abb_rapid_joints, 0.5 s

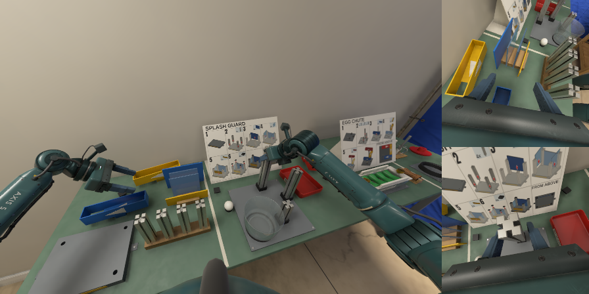R joints 43 39 -37 101 -139 75 24, 592 -219 205, 62 16 -77, 24 -97 0, 48. L joints 24 54 -13 90 -84 78 -59, 494 316 187, 28 -66 -70, -92 -38 -1, 80. Torso joints 481. Base. Camera 117 -3 605, 81 -2 -58, -3 -100 0
T_ROB_R: MoveAbsJ [43.0,39.2,-37.3,101.0,-139.0,74.7,23.5], vmax, fine, tool0;
T_ROB_R: g_MoveTo 47.9;
T_ROB_L: MoveAbsJ [23.5,54.2,-12.9,90.4,-84.2,78.4,-59.2], vmax, fine, tool0;
T_ROB_L: g_MoveTo 79.8;
Set_torso [481.0];
Set_base [0.0,0.0,0.0];

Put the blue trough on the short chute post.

T_ROB_R: MoveAbsJ [49.7,41.3,-34.4,106.6,-133.0,85.0,25.3], vmax, fine, tool0;
T_ROB_L: MoveAbsJ [23.5,56.6,-11.4,69.4,-79.1,85.0,-81.8], vmax, fine, tool0;
Set_base [0.0,-0.1,0.0];
